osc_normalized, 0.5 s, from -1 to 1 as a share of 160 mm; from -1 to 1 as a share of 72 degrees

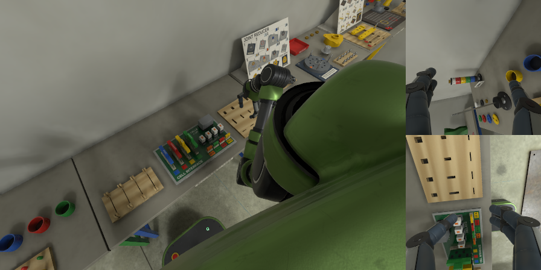R 390 -530 188, -4 0 -100, -100 0 4, 57, tips 0 -38 145, 12 37 146, -12 37 146. L 498 531 266, 75 55 -37, -29 -22 -93, 126, tips 0 75 145, 12 -74 147, -12 -74 147. Base. Head -37 57. Camera 88 -43 807, 43 -33 -84, -60 -80 0

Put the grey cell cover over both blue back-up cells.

[-0.053, -0.055, 0.006, 0.000, 0.000, 0.000, 0.09, 0.000, 0.000, 0.000, 0.000, 0.000, 0.000, 0.000, 0.000, 0.000, -0.001, -0.002, 0.001, 0.000, 0.000, 0.000, -1.00, 0.000, 0.000, 0.000, 0.000, 0.000, 0.000, 0.000, 0.000, 0.000, 0.000, 0.000, 0.000, 0.000, 0.000]
